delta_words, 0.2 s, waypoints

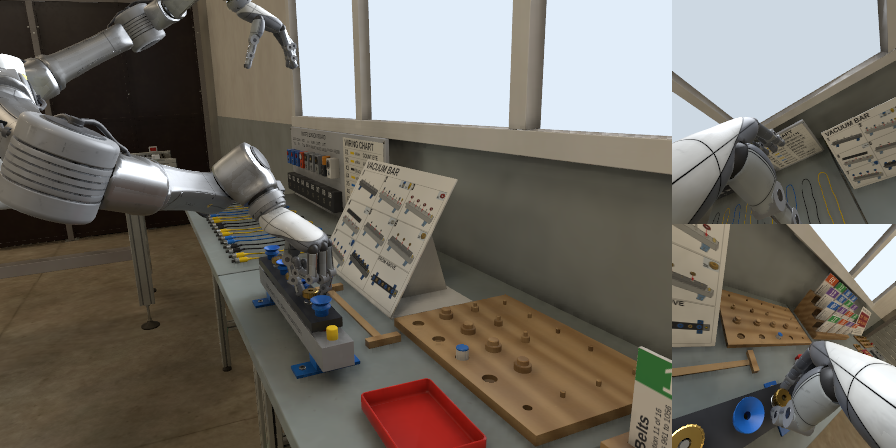R -59 318 816, 0 100 -1, 88 0 -48, 12, tips 15 32 134, 16 72 135, 7 47 78, -11 44 69. L -159 -91 1338, 0 100 0, -84 0 -54, 104, tips 9 10 133, 25 -112 135, 6 -113 135, -11 -113 131. Camera 415, -1 24 97, 100 5 0

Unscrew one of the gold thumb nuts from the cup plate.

R near 1 ccw 7 close 12t500503499i500495499m500500497r500500497 L right 0
